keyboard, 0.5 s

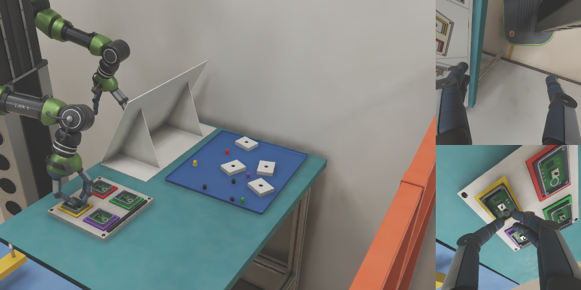R -382 778 1035, 17 99 1, 83 -14 54, 12, tips 0 -15 146, 12 14 146, -12 14 146. L -378 750 1516, 12 99 -4, -93 12 35, 126, tips 0 75 145, 12 -74 147, -12 -74 147. Base. Camera 1695, 0 50 86, 100 -1 0

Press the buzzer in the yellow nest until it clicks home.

R> d10 f2 w11 k1 q1 j7
